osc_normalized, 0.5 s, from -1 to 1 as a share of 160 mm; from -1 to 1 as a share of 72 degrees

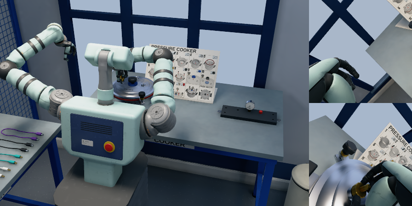R 501 104 1033, -1 1 -100, 97 -25 -1, 11, tips 14 23 90, 14 55 91, 5 37 57. L 474 381 1141, -1 0 -100, -100 0 1, 37, tips 13 -5 95, 13 -73 96, 6 -36 62. Base. Camera -1067 -563 1924, 82 25 -52, 29 -96 -1

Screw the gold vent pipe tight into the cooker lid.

[0.005, -0.002, 0.000, 0.000, -0.001, -0.022, 0.62, -0.005, -0.044, 0.010, -0.004, 0.045, 0.005, 0.000, 0.000, 0.011, 0.000, 0.001, -0.001, 0.000, 0.000, 0.000, 0.08, 0.000, 0.000, 0.000, 0.000, 0.000, 0.000, 0.000, 0.000, 0.000, 0.000, 0.000, 0.000]
